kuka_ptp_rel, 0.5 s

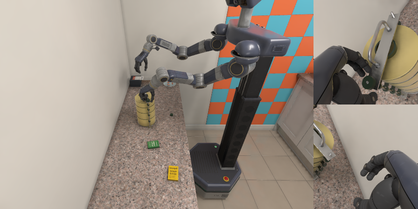R joints 29 69 -47 67 62 -81 -19, 639 -169 344, 0 0 -100, 77 64 0, 42, tips 15 19 125, 24 75 125, 6 75 125, -10 40 66, -21 39 60. L joints -45 55 63 87 -23 -84 -46, 581 103 257, 0 0 -100, -92 39 0, 37, tips 15 -21 124, 24 -72 125, 6 -73 125, -10 -40 66, -21 -39 59. Torso joints 711. Base. Camera 474 1012 872, 4 -81 -58, -100 -3 -3

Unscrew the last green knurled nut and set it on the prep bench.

R: PTP_REL {A1 -0.04, A2 0.02, A3 -0.01, A4 -0.06, A5 -0.01, A6 0.02, A7 -0.01}
R: GRIP(41.6)
L: PTP_REL {A1 0.05, A2 0.01, A3 0.01, A4 -0.05, A5 0.01, A6 0.01, A7 -0.02}
L: GRIP(19.4)
L: SET_thumb({thumb_x 0.1, thumb_y -6.9, thumb_z 0.0})
L: SET_index({index_x 0.0, index_y 7.0, index_z 0.4})
L: SET_middle({middle_x 0.0, middle_y 8.2, middle_z 0.0})
